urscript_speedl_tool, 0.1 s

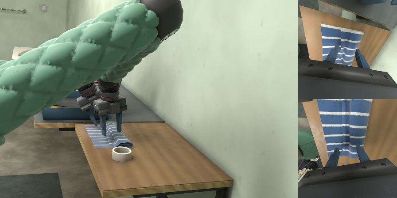R -93 429 1185, 13 99 5, 83 -13 55, 51. L -143 430 1304, 45 88 16, 83 -48 29, 52. Camera 476, 3 24 97, 99 -11 0

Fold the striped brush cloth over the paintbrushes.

speedl(in_tool([-0.010, 0.016, -0.027, 0.08, 0.01, 0.08]), a=5) # right
rq_move(122) # right
speedl(in_tool([-0.005, 0.012, -0.020, 0.43, -0.02, -0.02]), a=5) # left
rq_move(124) # left
